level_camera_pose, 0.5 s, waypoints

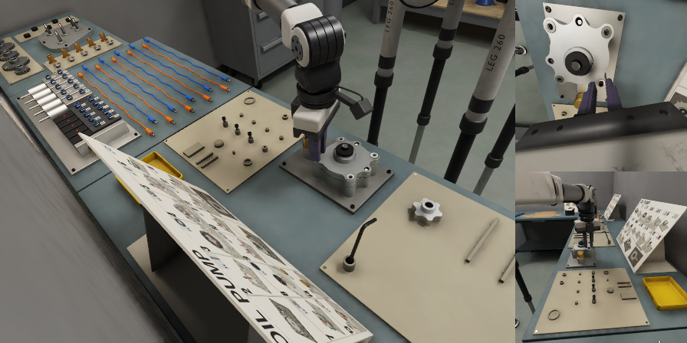R 62 455 492, 0 100 0, -48 0 -88, 18. Base. Camera 527, -9 71 70, 99 13 0
R516614373500600500452500412018 B500500500

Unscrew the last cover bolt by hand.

R516616373
